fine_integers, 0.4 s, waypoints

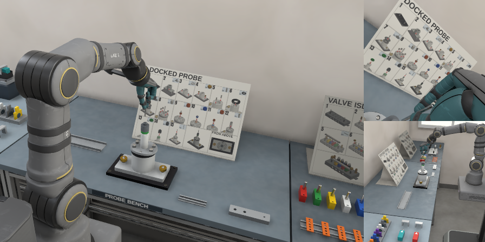R 491 -38 1114, 0 0 -100, 94 -35 0, 0, tips 13 32 104, 14 44 105, 5 37 55. Base. Camera -407 -352 1592, 86 19 -48, 26 -96 9
49102,-3808,111390,25763,17962,5,0,1289,3153,10370,1409,4431,10454,539,3680,5500,0,0,0

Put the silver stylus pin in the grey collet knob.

49102,-3971,111277,25770,17968,15,0,1372,3669,10213,1478,4006,10294,535,3676,5482,-17,-7,0
